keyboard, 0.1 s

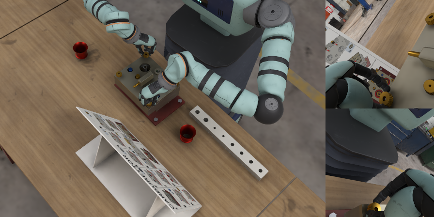R 15 1216 940, 0 100 0, 100 0 5, 5, tips 13 26 104, 13 51 105, 5 37 53. L 28 1221 737, 0 100 0, 91 0 42, 6, tips 4 -27 105, 22 -52 105, 6 -38 58. Base. Camera 2143, 5 86 50, 100 -6 0

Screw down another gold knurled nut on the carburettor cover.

R> x5 L> z5 thumb 3 2 0 index -3 -1 0
